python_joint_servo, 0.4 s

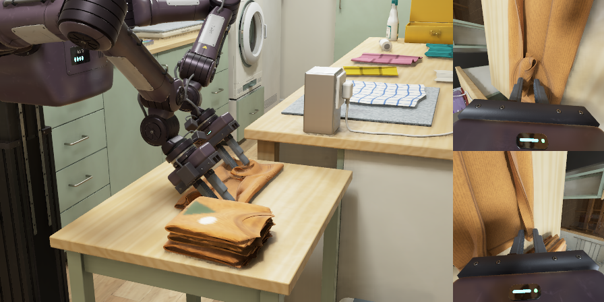R joints 100 17 -129 114 -55 -49 93, 497 -72 24, 69 0 -72, 72 0 69, 18. L joints 95 47 -127 130 -44 -58 -114, 446 159 29, 66 0 -75, -75 0 -66, 22. Torso joints 707. Base. Camera 914 -1089 494, -36 88 -31, 93 37 -1
right.servo_j([1.738, 0.294, -2.254, 1.987, -0.961, -0.859, 1.623])
right.gripper.move(0.018)
left.servo_j([1.656, 0.813, -2.221, 2.260, -0.776, -1.012, -1.988])
left.gripper.move(0.022)
torso.move(0.707)
base.move(0.000, 0.000, 0.000)

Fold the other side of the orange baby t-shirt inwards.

right.servo_j([1.749, 0.303, -2.242, 1.998, -0.978, -0.848, 1.627])
right.gripper.move(0.022)
left.servo_j([1.664, 0.818, -2.195, 2.272, -0.827, -1.000, -1.955])
